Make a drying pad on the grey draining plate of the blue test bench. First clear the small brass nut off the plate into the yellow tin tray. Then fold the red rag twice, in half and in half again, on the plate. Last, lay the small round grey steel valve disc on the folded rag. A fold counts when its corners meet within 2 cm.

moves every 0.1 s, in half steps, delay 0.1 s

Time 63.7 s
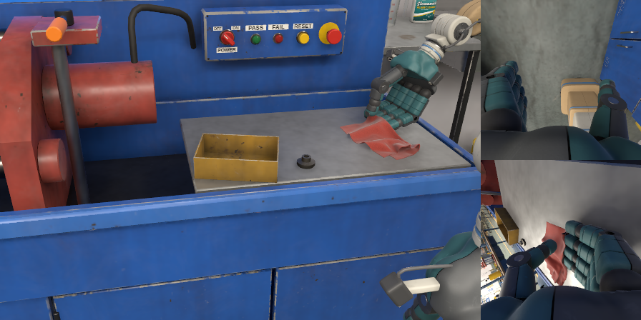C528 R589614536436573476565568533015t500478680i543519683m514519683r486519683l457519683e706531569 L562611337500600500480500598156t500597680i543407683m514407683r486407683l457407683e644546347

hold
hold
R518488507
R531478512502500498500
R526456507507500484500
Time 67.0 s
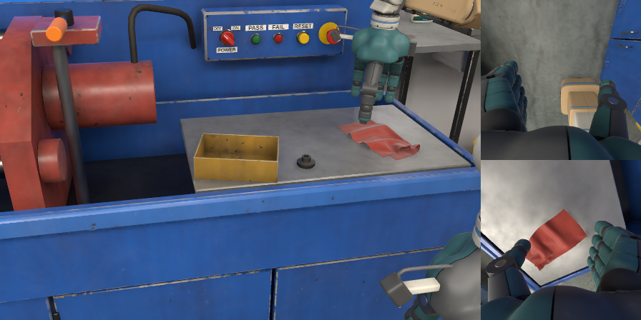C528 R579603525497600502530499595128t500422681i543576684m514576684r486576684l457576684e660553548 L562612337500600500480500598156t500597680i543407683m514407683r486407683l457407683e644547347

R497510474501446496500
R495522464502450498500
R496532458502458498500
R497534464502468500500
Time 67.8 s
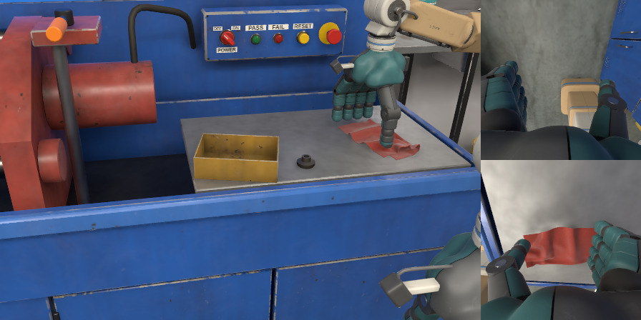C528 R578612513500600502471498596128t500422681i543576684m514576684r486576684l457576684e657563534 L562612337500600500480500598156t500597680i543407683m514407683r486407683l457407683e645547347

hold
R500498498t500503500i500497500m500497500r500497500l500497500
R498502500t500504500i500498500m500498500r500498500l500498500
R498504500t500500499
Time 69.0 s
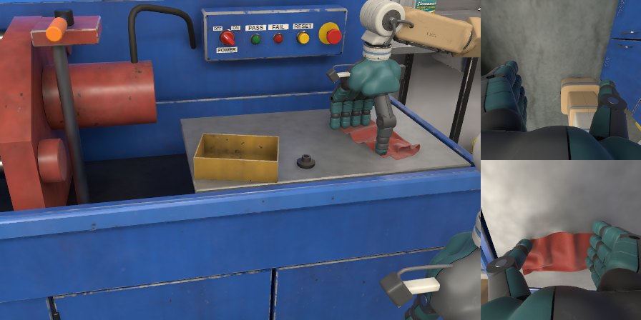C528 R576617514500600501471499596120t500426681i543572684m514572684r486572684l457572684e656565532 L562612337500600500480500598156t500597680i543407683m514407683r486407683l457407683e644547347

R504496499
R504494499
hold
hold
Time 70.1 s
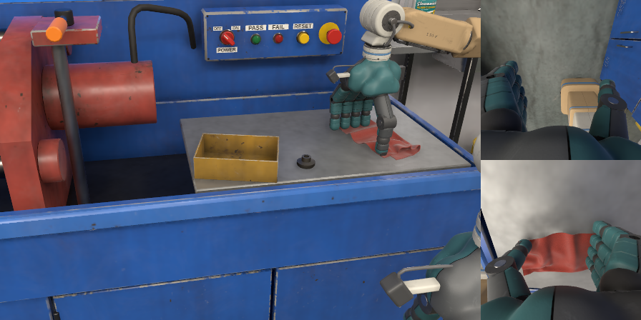C528 R576618514500600501471499596121t500425680i543572684m514572684r486572684l457572684e656565532 L562612337500600500480500598156t500597680i543407683m514407683r486407683l457407683e644547347

hold
R504502499r500501500l500501500
hold
Rt500500501
hold
Rt500501501
hold
R504502499500500500500
hold
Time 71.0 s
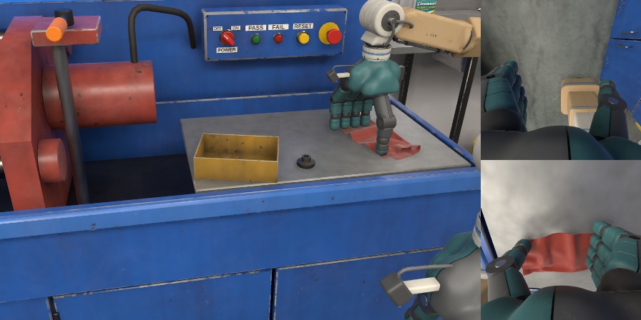C528 R576618514500600500471500596122t500424681i543572684m514572684r486572684l457572684e656564532 L562612337500600500480500598156t500597680i543407683m514407683r486407683l457407683e644547347

hold
hold
Rt500501500
hold
Rt500502500
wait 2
Rt500498500i500504500m500504500r500505500l500505500
R504502497t500491500i500508500m500510500r500511500l500511500
R505502493t500490500i500508500m500511500r500512500l500512500
R506502491t500490499m500509499r500510499l500510499
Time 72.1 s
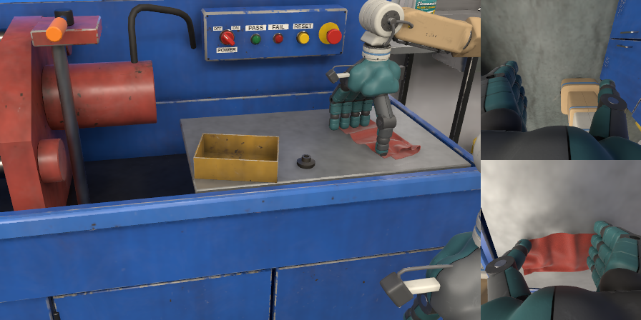C528 R576618513500600500471500596127t500423681i543576684m514576684r486576684l457576684e656565532 L562612337500600500480500598156t500597680i543407683m514407683r486407683l457407683e644547347

R506502491t500493499m500506499r500506499l500506499
Rt500495499
R506502497m500502500
Rt500502501i500498501m500499501r500499501l500499501
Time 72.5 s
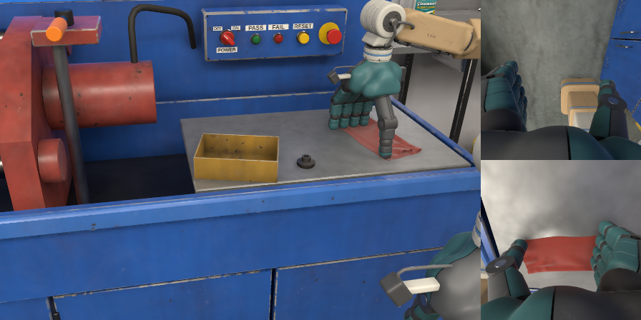C528 R576618512500600500471500596143t500415680i543584683m514584683r486584683l457584683e656565531 L562611337500600500480500598156t500597680i543407683m514407683r486407683l457407683e644547347

Rt500507502i500496501m500497501r500497501l500497501
Rt500512502i500494501m500495501r500495501l500495501
R504504499t500514503i500494501m500494501r500494501l500494501
hold
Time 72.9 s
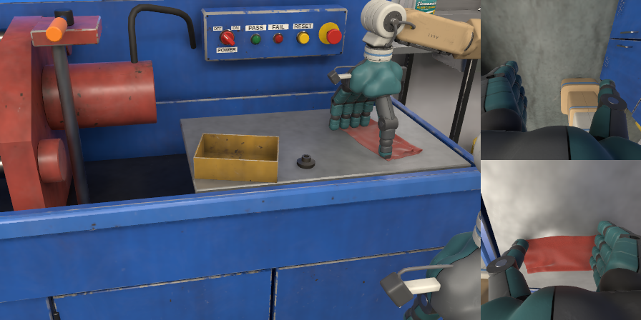C528 R577618512500600500471500596139t500417681i543582684m514582684r486582684l457582684e656565531 L562611337500600500480500598156t500597680i543407683m514407683r486407683l457407683e644547347

Rt500508502
Rt500504500
Rt500501500i500499500m500499500r500499500l500499500
R502496500500500500500t500498500i500500499m500500499r500500499l500500499
R504484499t500498499
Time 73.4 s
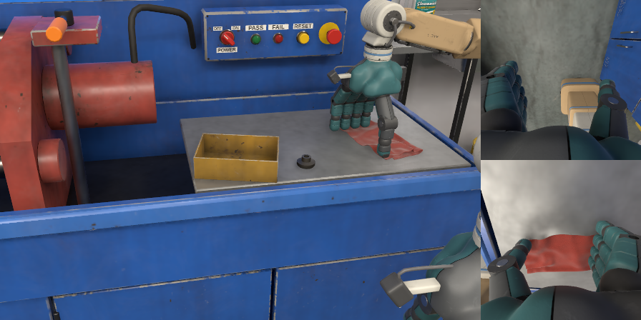C528 R577617512500600500471500596129t500423682i543578684m514578684r486578684l457578684e656565531 L562612337500600500480500598156t500597680i543407683m514407683r486407683l457407683e644547347

R504470501502502502500
R507462507502514502500t500505501i500497501m500497501r500497501l500497501
R509462513500530500500t500497499i500499500m500499500r500499500l500499500
R507476513500530500500t500503499i500494500m500494500r500494500l500494500
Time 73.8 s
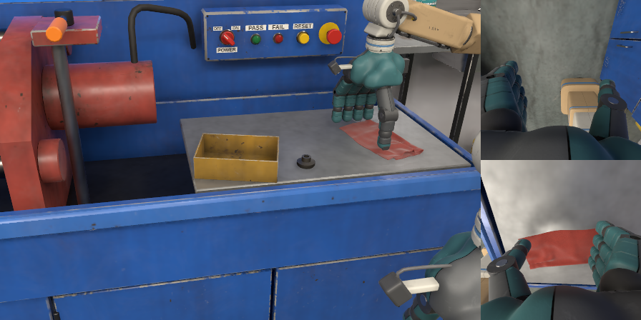C528 R577612513500600501478499598128t500423682i543577684m514577684r486577684l457577684e656564533 L562612337500600500480500598156t500597680i543407683m514407683r486407683l457407683e644547347

R503490507t500507499i500490500m500490500r500490500l500490500
Rt500509499i500489500m500489500r500489500l500489500
Rt500510500i500489500m500489500r500489500l500489500
Rt500511500i500489500m500489500r500489500l500489500
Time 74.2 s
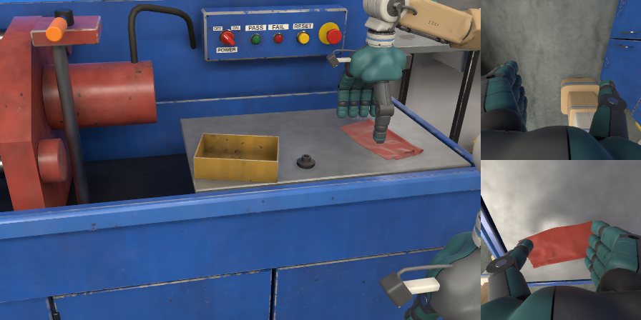C528 R577610514500600501489499599113t500429681i543568684m514568684r486568684l457568684e656562536 L562612337500600500480500598156t500597680i543407683m514407683r486407683l457407683e644547347

Rt500511500i500489500m500489500r500489500l500489500
Rt500511500i500489500m500489500r500489500l500489500
Rt500501500i500500499m500500499r500500499l500500499
Rt500509500i500497500m500497500r500497500l500497500
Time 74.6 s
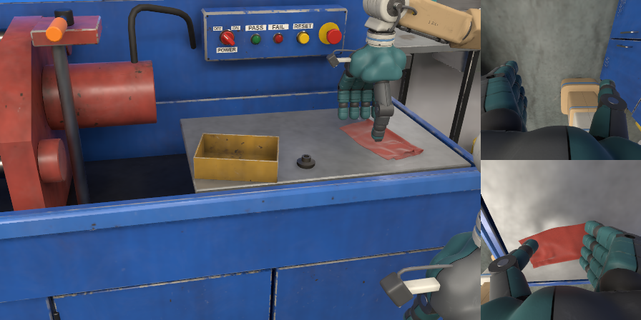C528 R577610514500600501488499599092t500438681i543557684m514557684r486557684l457557684e656562536 L562611337500600500480500598156t500597680i543407683m514407683r486407683l457407683e644547347

Rt500501500
Rt500504499i500495500m500495500r500495500l500495500
Ri500499500m500499500r500499500l500499500
Rt500510499i500496500m500496500r500496500l500496500
R504496499500502500500t500501500i500499500m500499500r500499500l500499500
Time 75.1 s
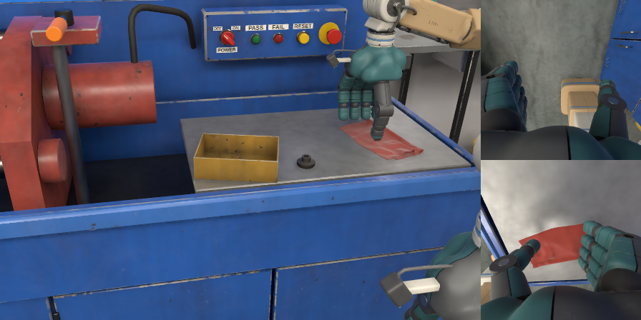C528 R577610514500600501488499599085t500443681i543553684m514553684r486553684l457553684e656562536 L562612337500600500480500598156t500597680i543407683m514407683r486407683l457407683e644547347

R505496503500512500500
R506494511500526500500t500498500
R507494517500540500500
R508496521500550502500t500499500
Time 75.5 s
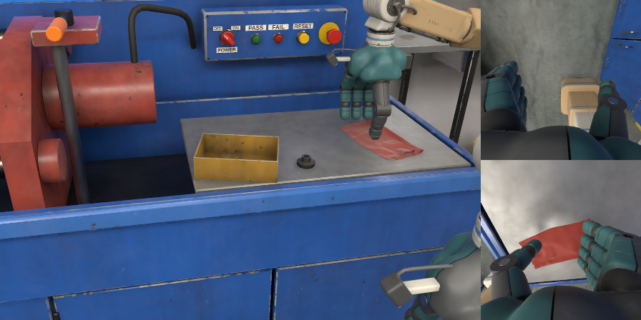C528 R578610515500600501498499600081t500445680i543552684m514552684r486552684l457552684e656561537 L562612337500600500480500598156t500597680i543407683m514407683r486407683l457407683e644547347

R509496523502556502500
R510494522502556500500
R510494520500556500500
R508496519500556500500
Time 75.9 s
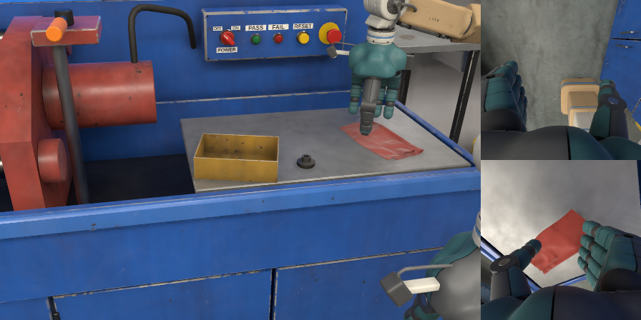C528 R579610520500600501533499594081t500445680i543552684m514552684r486552684l457552684e658559541 L562611337500600500480500598156t500597680i543407683m514407683r486407683l457407683e644547347

R508498519500556500500
R507498517500556500500
R508500521502554500500
R512506528502552500500
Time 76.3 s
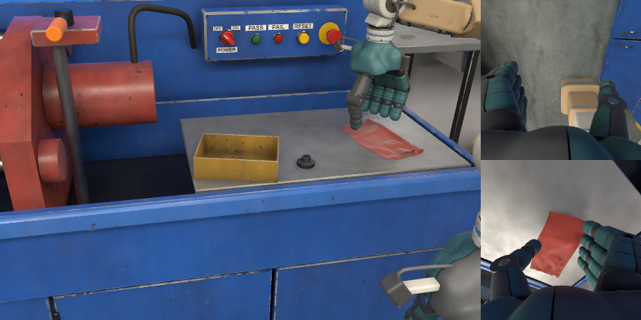C528 R580610525501600501574499568081t500445680i543552684m514552684r486552684l457552684e660557544 L562611337500600500480500598156t500597680i543407683m514407683r486407683l457407683e644547347

R512510528500544498500
R509512523500534498500
R504506511502520500500
R505500503
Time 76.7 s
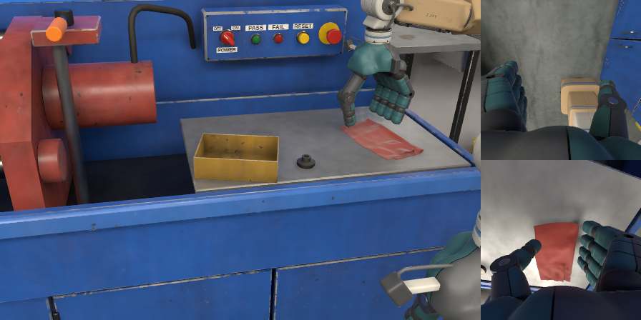C528 R582613531503600501592497539081t500445680i543552684m514552684r486552684l457552684e661555547 L562611337500600500480500598156t500597680i543407683m514407683r486407683l457407683e644547347

hold
hold
hold
R502500500
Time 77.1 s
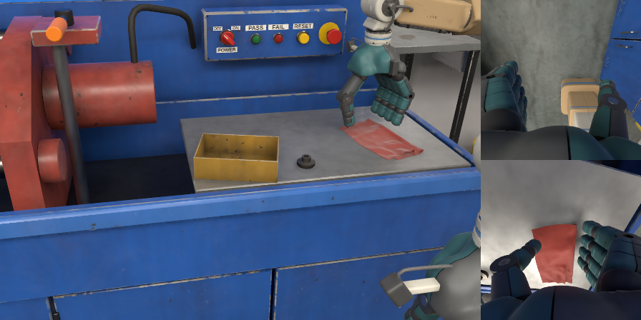C528 R582613531503600501593497536081t500445680i543552684m514552684r486552684l457552684e662555547 L562611337500600500480500598156t500597680i543407683m514407683r486407683l457407683e644547347

R504504499
R504506499498500502500
R504508499
R504508499
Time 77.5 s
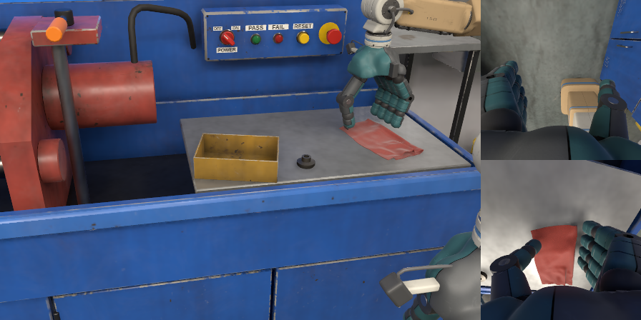C528 R582615531502600501593498536081t500445680i543552684m514552684r486552684l457552684e662555547 L562612337500600500480500598156t500597680i543407683m514407683r486407683l457407683e644547347

R504506499
R504506497
R504508497
R504496499
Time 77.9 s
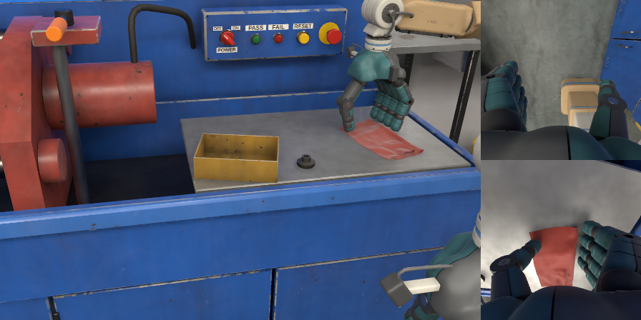C528 R582617531501600501593498536081t500445680i543552684m514552684r486552684l457552684e663556546 L562611337500600500480500598156t500597680i543407683m514407683r486407683l457407683e644547347

hold
hold
hold
hold
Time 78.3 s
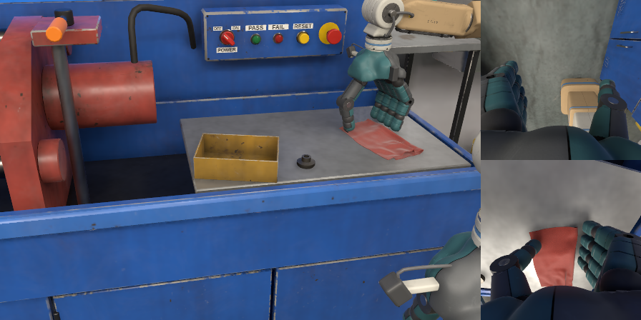C528 R583617532502600500593498536081t500445680i543552684m514552684r486552684l457552684e663556547 L562612337500600500481500598156t500597680i543407683m514407683r486407683l457407683e644547347

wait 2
R502498498
Rt500502500i500498500m500498500r500498500l500498500
R504498499t500508500i500492500m500492500r500492500l500492500
Rt500512500i500488500m500488500r500488500l500488500
R506498501t500512500i500488500m500488500r500488500l500488500
R508498500t500512500i500495500m500495500r500495500l500495500
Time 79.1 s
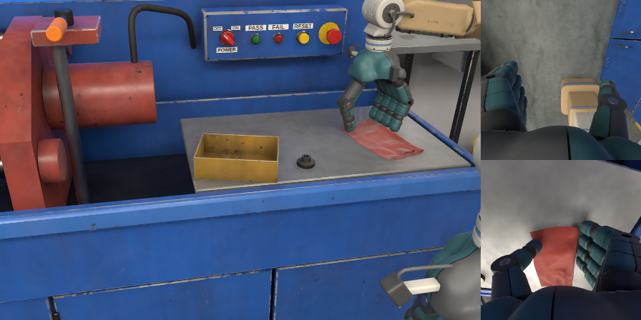C528 R582617531501600500593499536071t500449680i543546684m514546684r486546684l457546684e663556547 L562612337500600500480500598156t500597680i543407683m514407683r486407683l457407683e644547347

R511498502t500505500i500495500m500495500r500495500l500495500
R511500502t500505500i500496500m500496500r500496500l500496500
R511500504i500498500m500498500r500498500l500498500
R511500504t500511498i500495499m500495499r500495499l500495499
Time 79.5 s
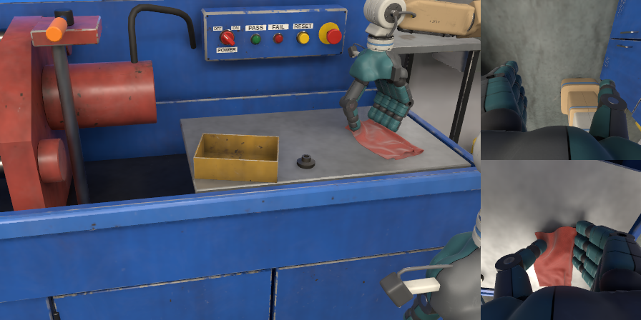C528 R583617532501600500593499536056t500457680i543539684m514539684r486539684l457539684e665556547 L562611337500600500480500598156t500597680i543407683m514407683r486407683l457407683e644547347

Rt500518496i500492498m500492498r500492498l500492498
hold
Rt500510498
Rt500503500i500497500m500497500r500497500l500497500
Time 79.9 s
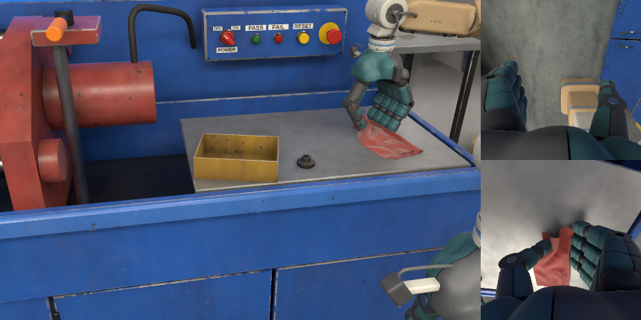C528 R584617532501600500593499536040t500467678i543533683m514533683r486533683l457533683e665556548 L562612337500600500480500598156t500597680i543407683m514407683r486407683l457407683e644547347

Rt500498502
Rt500496502i500499501m500499501r500499501l500499501
Rt500496502
hold
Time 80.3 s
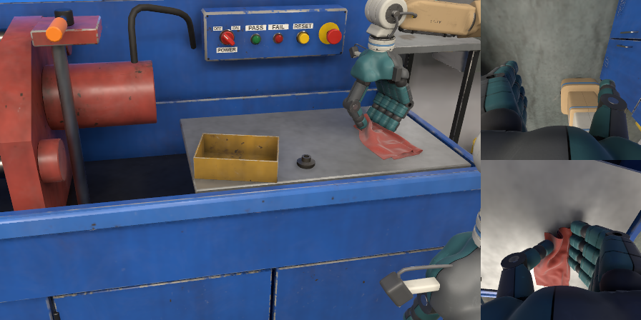C528 R585617532502600501593498536032t500472678i543529682m514529682r486529682l457529682e665556548 L562611337500600500481500598156t500597680i543407683m514407683r486407683l457407683e644547347

hold
R500498498t500493502i500505501m500505501r500505501l500505501
R498498498t500483502i500515501m500515501r500515501l500515501
R497500496t500476502i500520501m500520501r500520501l500520501
R497500496t500476501i500519500m500519500r500519500l500519500
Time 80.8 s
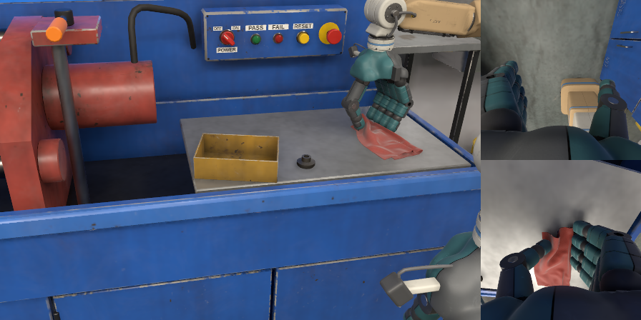C528 R584617532501600501593498536047t500464680i543537684m514537684r486537684l457537684e665556547 L562611337500600500480500598156t500597680i543407683m514407683r486407683l457407683e644547347

R497502496t500478500
R495502497t500482499
R497502496t500486499
R497500496t500490499
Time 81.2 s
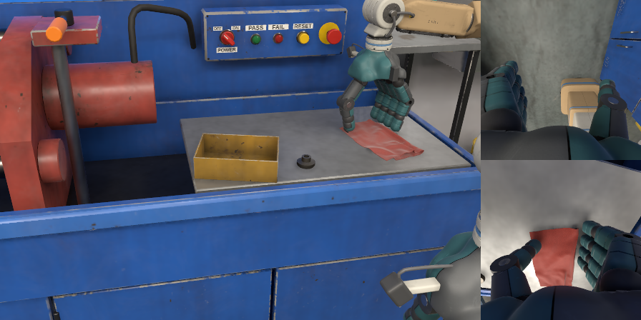C528 R582617531501600500593499536083t500443680i543552684m514552684r486552684l457552684e664556547 L562611337500600500480500598156t500597680i543407683m514407683r486407683l457407683e644547347

R497500496
R495500495t500497500
R497498494t500500501
R497498496t500502501
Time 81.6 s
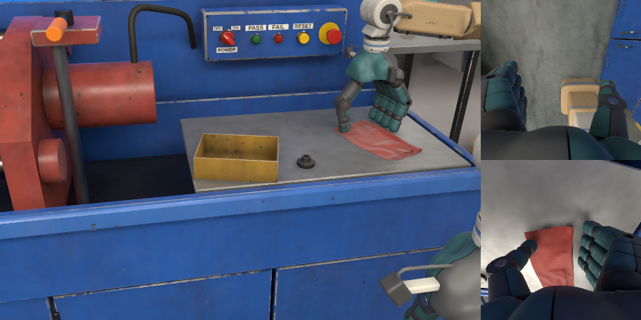C528 R581617531501600500593499536090t500436679i543552684m514552684r486552684l457552684e662557545 L562612337500600500480500598156t500597680i543407683m514407683r486407683l457407683e644547347

R500500498t500504501
Rt500505500
Rt500506500
Rt500507500
Rt500507500
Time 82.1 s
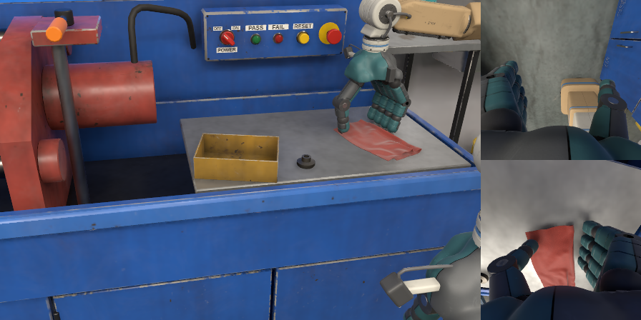C528 R580617530501600500593499536087t500439680i543552684m514552684r486552684l457552684e662557545 L562612337500600500480500598156t500597680i543407683m514407683r486407683l457407683e644547347

Rt500507501
hold
Rt500505501
hold
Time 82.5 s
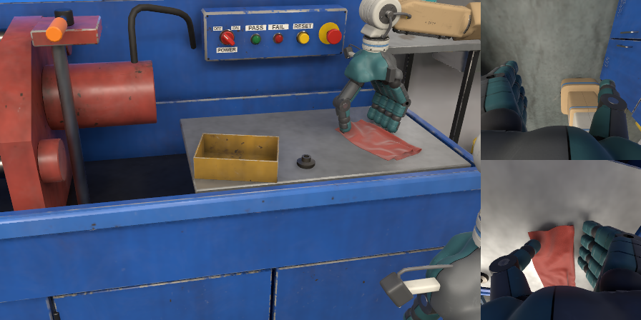C528 R580617530501600500593499536082t500445680i543552684m514552684r486552684l457552684e662557545 L562611337500600500480500598156t500597680i543407683m514407683r486407683l457407683e644547347

R504494497500500500500
R505482493502500498500
R505472485t500504500i500497500m500497500r500497500l500497500
R505474464502494498500t500508500i500491500m500491500r500491500l500491500
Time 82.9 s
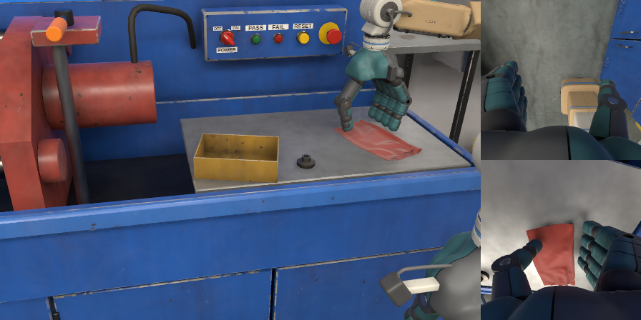C528 R580616530501600500593499536079t500447681i543552684m514552684r486552684l457552684e662557545 L562612337500600500480500598156t500597680i543407683m514407683r486407683l457407683e644547347

R508482447500490498500t500512500i500488500m500488500r500488500l500488500
R509490441500490498500t500512500i500488500m500488500r500488500l500488500
R509496441502490500500t500512500i500488500m500488500r500488500l500488500
R507500444500490500500t500503499i500499500m500499500r500499500l500499500
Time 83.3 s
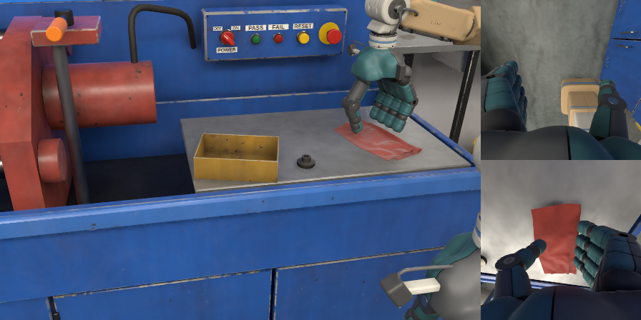C528 R582613518502600501591498542057t500457681i543540684m514540684r486540684l457540684e660560540 L562612337500600500480500598156t500597680i543407683m514407683r486407683l457407683e644547347

R507506450500492498500t500510498i500496499m500496499r500496499l500496499
R506514466500494498500t500504500i500496500m500496500r500496500l500496500
R505518483t500507498i500496499m500496499r500496499l500496499
R503512495t500512497i500494499m500494499r500494499l500494499
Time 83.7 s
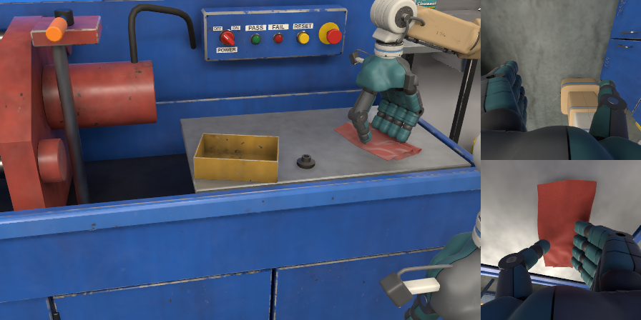C528 R583615510503600501588497547047t500464680i543536683m514536683r486536683l457536683e659566532 L562612337500600500480500598156t500597680i543407683m514407683r486407683l457407683e644547347

Rt500501500i500499500m500499500r500499500l500499500
Rt500505499i500498500m500498500r500498500l500498500
Rt500495502i500500501m500500501r500500501l500500501
Rt500493502i500502501m500502501r500502501l500502501
R497494496t500490501i500506500m500506500r500506500l500506500
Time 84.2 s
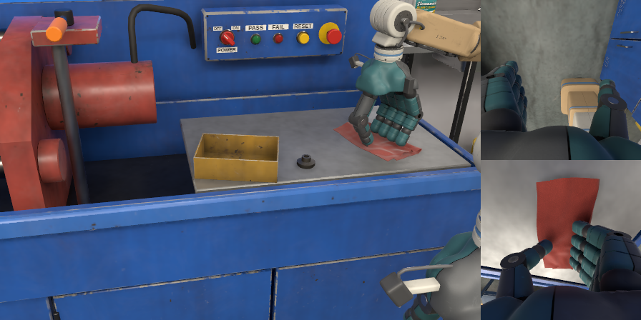C528 R583617509503600501588497547037t500469679i543532683m514532683r486532683l457532683e659567530 L562612337500600500480500598156t500597680i543407683m514407683r486407683l457407683e644547347

R493494495i500505500m500505500r500505500l500505500
hold
R502496498t500497500
hold
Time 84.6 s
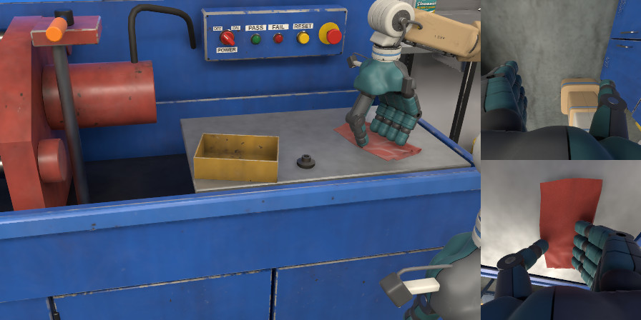C528 R581616509503600501588497547051t500460680i543537683m514537683r486537683l457537683e658567530 L562612337500600500480500598156t500597680i543407683m514407683r486407683l457407683e644547347

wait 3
R502498498
R502500498
R502502500
R502502500
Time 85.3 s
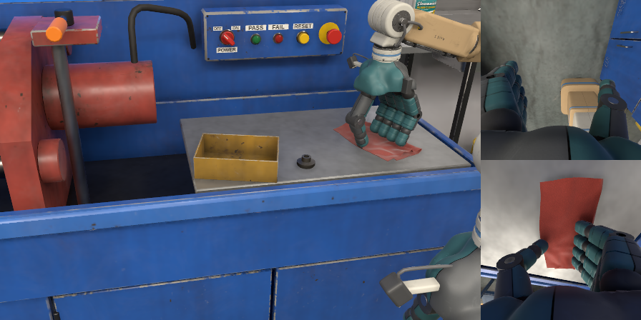C528 R581617509503600501588497547052t500460680i543537683m514537683r486537683l457537683e658567529 L562612337500600500480500598156t500597680i543407683m514407683r486407683l457407683e644547347

R504504499
hold
hold
R504502501t500498501
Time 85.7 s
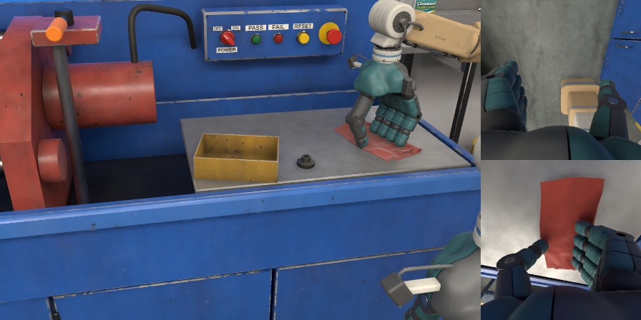C528 R581617508502600501588498547051t500460680i543537683m514537683r486537683l457537683e659567529 L562611337500600500480500598156t500597680i543407683m514407683r486407683l457407683e644547347

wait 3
R504502499500500500500t500501501i500497500m500497500r500497500l500497500
R506502501t500505500
R509502502t500512497i500495499m500495499r500495499l500495499
R511502504t500520494i500492498m500492498r500492498l500492498
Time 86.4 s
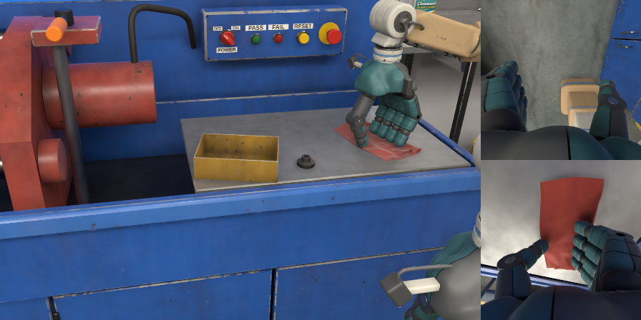C528 R581617509501600500588499548049t500461680i543536683m514536683r486536683l457536683e659567530 L562612337500600500480500598156t500597680i543407683m514407683r486407683l457407683e644547347

R511500504t500520494i500492498m500492498r500492498l500492498
R509498502i500492499m500492499r500492499l500492499
R508498500t500511498i500493500m500493500r500493500l500493500
R508498500t500508499i500494500m500494500r500494500l500494500
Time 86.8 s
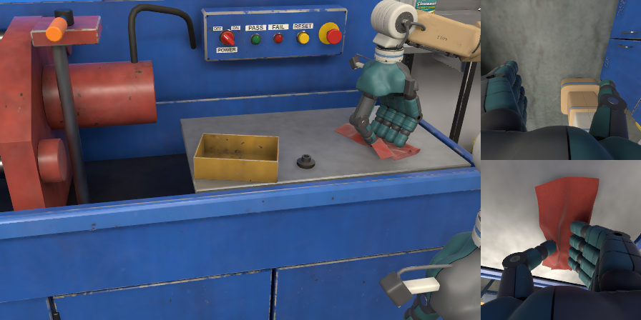C528 R583618509502600501588498547026t500477676i543529682m514529682r486529682l457529682e660567531 L562612337500600500480500598156t500597680i543407683m514407683r486407683l457407683e644547347

R508496500i500495500m500495500r500495500l500495500
R506498501t500503501i500496500m500496500r500496500l500496500
Rt500498502
Rt500495503i500500501m500500501r500500501l500500501
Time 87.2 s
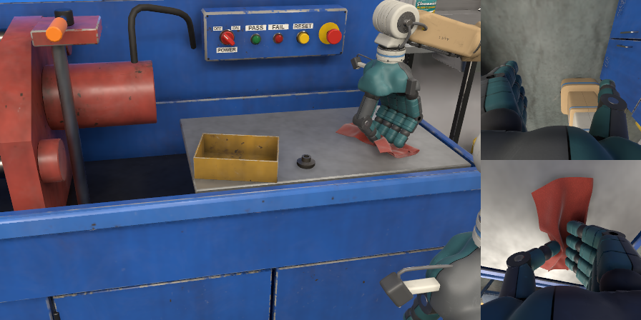C528 R584618510502600501588498547011t500485674i543522682m514522682r486522682l457522682e661567532 L562612337500600500480500598156t500597680i543407683m514407683r486407683l457407683e644547347

Rt500494503
Rt500494503
Rt500495503i500501501m500501501r500501501l500501501
Rt500496502
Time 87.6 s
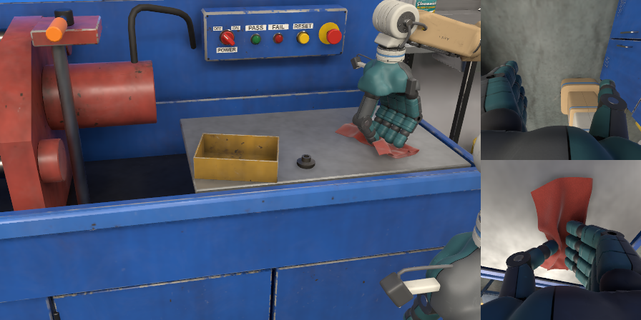C528 R584618510502600501588498547015t500480678i543521682m514521682r486521682l457521682e661567532 L562612337500600500480500598156t500597680i543407683m514407683r486407683l457407683e644547347

Rt500496502
hold
hold
R502500500502502498500
R502502500503502495500
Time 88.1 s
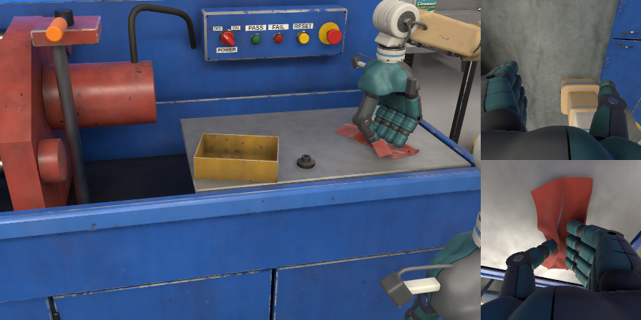C528 R584617510502600501588498548017t500479679i543521683m514521683r486521683l457521683e661567532 L562611337500600500480500598156t500597680i543407683m514407683r486407683l457407683e644547347

Rt500497501
Rt500496501i500501500m500501500r500501500l500501500
R504502501t500494501i500503500m500503500r500503500l500503500
Rt500492501i500505500m500505500r500505500l500505500
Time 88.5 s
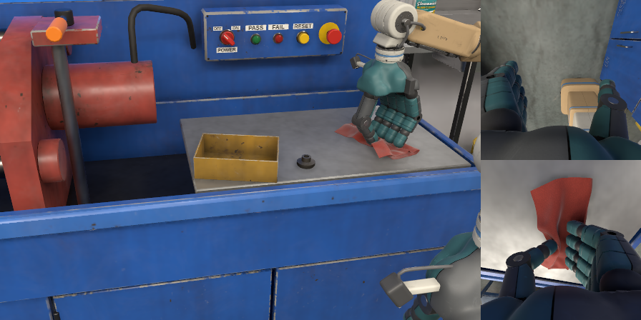C528 R584617510504600502588496547017t500479679i543522683m514522683r486522683l457522683e660567531 L562612337500600500480500598156t500597680i543407683m514407683r486407683l457407683e644547347

R502500500t500492501
Rt500491501
Rt500492502
Rt500488502i500504500m500504500r500504500l500504500
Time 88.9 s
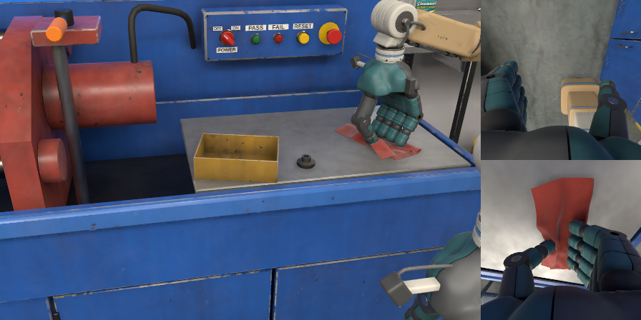C528 R584617510504600502588496547026t500474679i543526683m514526683r486526683l457526683e660567531 L562612337500600500480500598156t500597680i543407683m514407683r486407683l457407683e644547347

Rt500488502
Rt500488502
Rt500490502
hold
